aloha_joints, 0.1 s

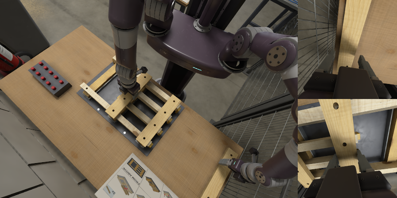R joints -4 35 14 125 0 7 14, 360 -168 116, 0 0 -100, -19 -98 0, 57. L joints 33 54 22 74 0 30 -44, 445 439 49, 0 0 -100, -20 -98 0, 74. Torso joints 792. Base. Camera 582 7 768, -34 -11 -93, -47 88 7
[0.576, 0.951, 0.377, 1.292, -0.001, 0.519, -0.774, 0.79, -0.067, 0.605, 0.239, 2.177, 0.003, 0.118, 0.250, 0.61, 0.792, 0.000, 0.000, 0.000]

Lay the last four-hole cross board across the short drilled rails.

[0.576, 0.951, 0.377, 1.291, -0.001, 0.519, -0.775, 0.79, -0.068, 0.611, 0.240, 2.173, -0.001, 0.115, 0.256, 0.50, 0.792, 0.000, 0.000, 0.000]
